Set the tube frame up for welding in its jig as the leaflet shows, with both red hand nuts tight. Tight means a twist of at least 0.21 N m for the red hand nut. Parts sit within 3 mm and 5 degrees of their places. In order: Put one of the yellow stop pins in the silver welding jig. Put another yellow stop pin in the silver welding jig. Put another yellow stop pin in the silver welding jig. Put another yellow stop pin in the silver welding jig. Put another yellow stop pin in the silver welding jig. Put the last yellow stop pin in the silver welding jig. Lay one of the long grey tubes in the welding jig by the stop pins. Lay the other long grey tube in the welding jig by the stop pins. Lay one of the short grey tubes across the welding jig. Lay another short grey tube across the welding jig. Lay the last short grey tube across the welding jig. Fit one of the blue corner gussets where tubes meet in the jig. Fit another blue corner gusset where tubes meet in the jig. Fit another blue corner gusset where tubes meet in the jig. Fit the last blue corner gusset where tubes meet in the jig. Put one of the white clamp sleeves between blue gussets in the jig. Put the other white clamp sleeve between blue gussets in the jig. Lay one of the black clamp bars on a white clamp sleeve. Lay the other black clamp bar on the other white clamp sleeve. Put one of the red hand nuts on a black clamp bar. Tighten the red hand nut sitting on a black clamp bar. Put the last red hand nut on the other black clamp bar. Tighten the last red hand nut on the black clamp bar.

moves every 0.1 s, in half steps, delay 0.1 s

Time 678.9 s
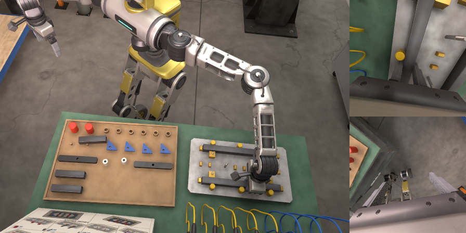C559 R388707447500600500425500566110e360684505 L587756323500600500509500600027e582681392

hold
L501496502
L501482502501500502500
L498464501
L489446504
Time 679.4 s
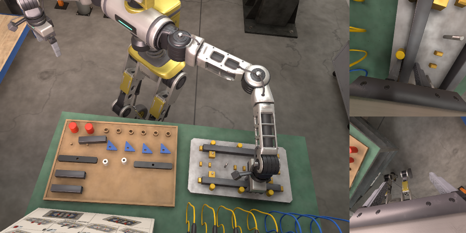C559 R388707447500600500425500566110e360684505 L587753323499600500509500600034e582681392

L469438509500498500504
L438448517
L411464523500496500500
L396484528500496500497e509504514
L392498531
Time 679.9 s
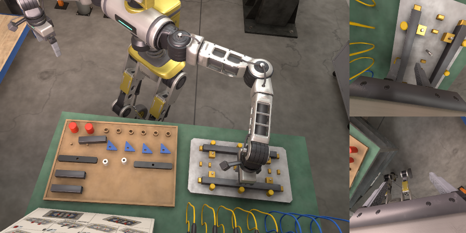C559 R388707447500600500425500566110e360684505 L572740327500600500507500600038e585679397

L392502531500496500500
L395502532
L394500531501496502500
L394498529
L396500530503496501505e483508465
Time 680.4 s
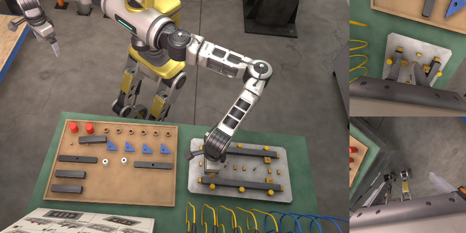C559 R388707447500600500425500566110e360684505 L543740335500600499504501600035e584679396

L397500532
L397500532500498500497
L397500532500496500500
L395500532
L395500532501496502500
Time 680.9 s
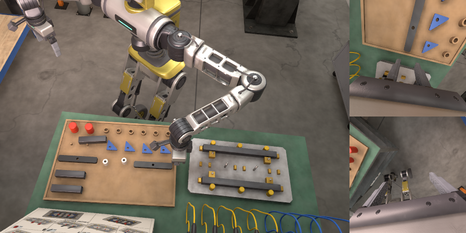C559 R388707447500600500425500566110e360684505 L515740344500600500501500600037e577681384

L395500532501496502500
L397498532
L396498530500498500505
L396498530500496500500e419502441
L396498528500496500497e410496446
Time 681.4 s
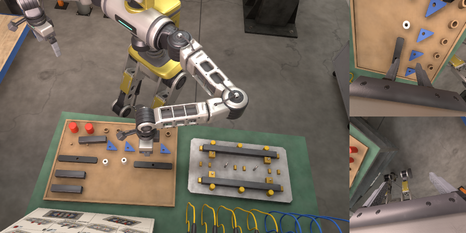C559 R388707447500600500425500566110e360684505 L487740353500600500498500600042e560683368

L396498528501496502500e404500454
L396498530501496502500
L394498531500496500500
L394500531
L396504530501498502500
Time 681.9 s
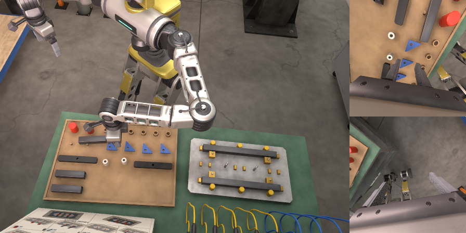C559 R388707447500600500425500566110e360684505 L456740362500600500494500600039e528684355

L402510528501496502500
L411516523498496501505
L436524516
L463528509
L486518502501500502497
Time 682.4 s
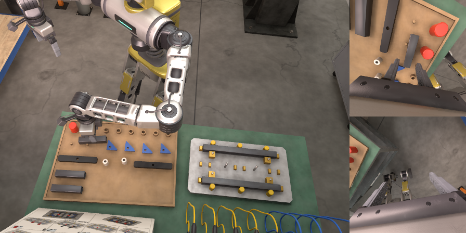C559 R388708447500600500425500566110e360684505 L437744367501600500492500600044e509686355

hold
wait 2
L500500500
hold
hold
L500522500
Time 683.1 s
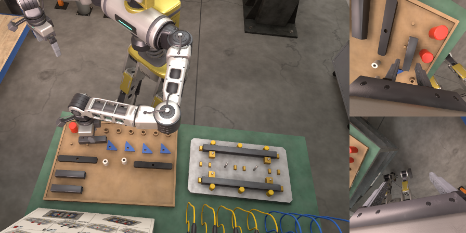C559 R388707447500600500425500566110e360684505 L436745367500600500492500600041e507687356

L498542501
L499544503e494510502
L501534502e496506501
L500520500
L500514500
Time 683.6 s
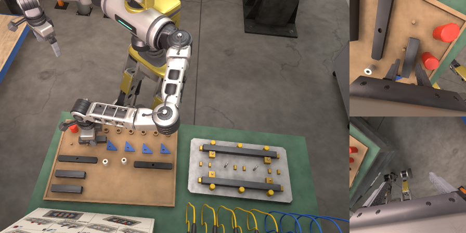C559 R388707447500600500425500566110e360684505 L436754368500600500492500600041e507690356

hold
hold
L500500500500500500460
hold
hold
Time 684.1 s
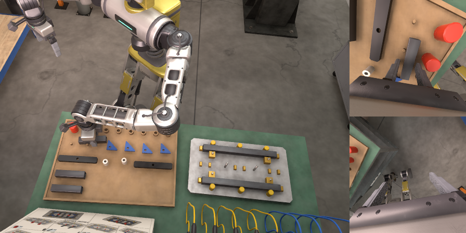C559 R388707447500600500425500566110e360684505 L436755368500600500492500600024e507691356

hold
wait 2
L503480501
L504458501
L512432498
L529422493
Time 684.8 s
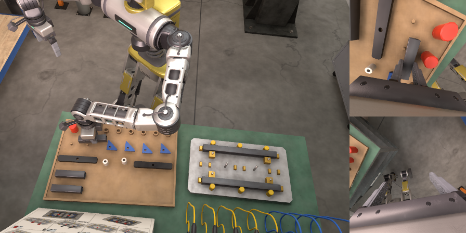C559 R388707447500600500425500566110e360684505 L436751368500600500492500600024e507689356

L560434490500488500500
L590456485500476500500
L604478485502472499500
L610492485502474499500
L612500484500474500500
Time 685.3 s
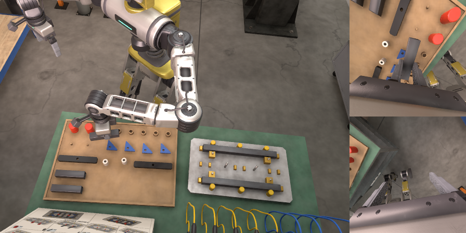C559 R388707447500600500425500566110e360684505 L454737365499600500478500598024e526683355

L612502484499474498500
L612502484501476497500
L612502484502476499500
L612500484500474500500
L612500484499474498500
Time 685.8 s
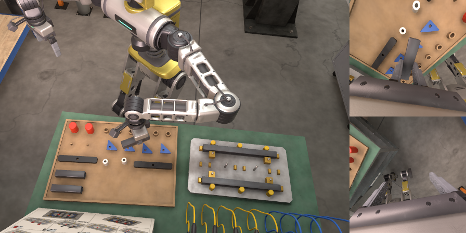C559 R388707447500600500425500566110e360684505 L484737360499600500457499590024e556682365

L612502484499474498500
L612502484500476500500
L614500484500476500500e571496587
L614500484500474500500e559502589
L612502484500474500500
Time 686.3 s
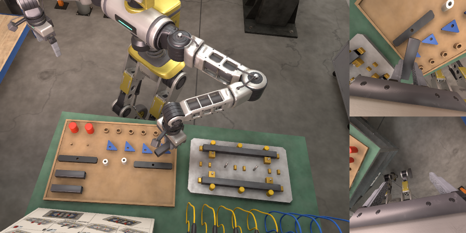C559 R388707447500600500425500566110e360684505 L514738356499600500437500577024e579680387

L614502484499476498500
L614500482499476498500
L612498484500474500500
L610496485500474500500e514498552
L611494487499474498500e512506546
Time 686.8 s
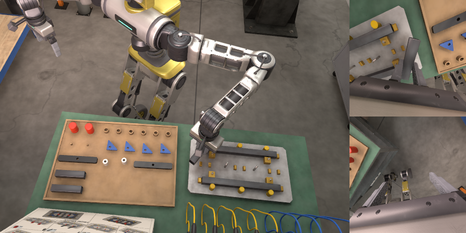C559 R388707447500600500425500566110e360684505 L548738351499600500419499558024e590679411

L611496487499476498500
L613502486500476500500
L612502484502474499500
L612498482499474498500e501504502
L610496483499476498500e499506498
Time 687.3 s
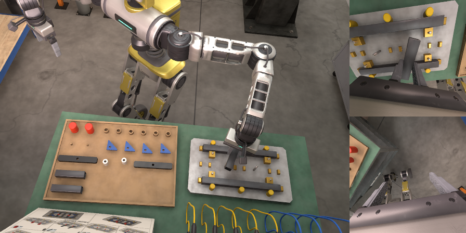C559 R388708447500600500425500566110e360684506 L575738347499600501408499540024e591679417

L612496484499476498500e498506488
L612498482499476498500
L609504481500476500500
L598518484499478498500
L580530488499482498500
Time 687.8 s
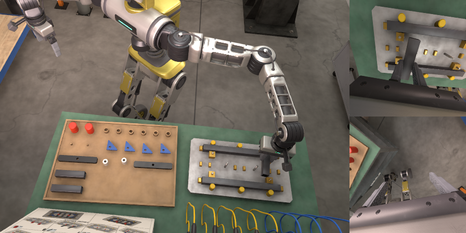C559 R388707447500600500425500566110e360684505 L608738342499600501401499516024e590680410

L546530492499488498500
L515524493
L499516496
L497512499
hold
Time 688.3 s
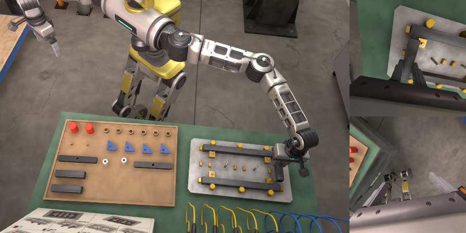C559 R388707447500600500425500566110e360684505 L616745340500600500400500509024e589681406

L499502498
hold
hold
hold
L497500499504500499500
L497502499508500500500
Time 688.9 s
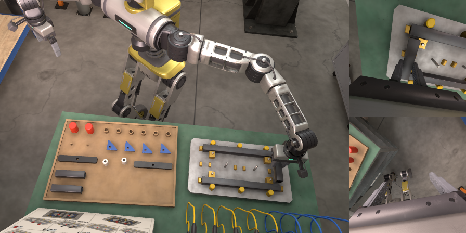C559 R388707447500600500425500566110e360684505 L616746340500600500400500509024e589682406

L499504498
L499504498
L499504498500502500500
L499504496
hold
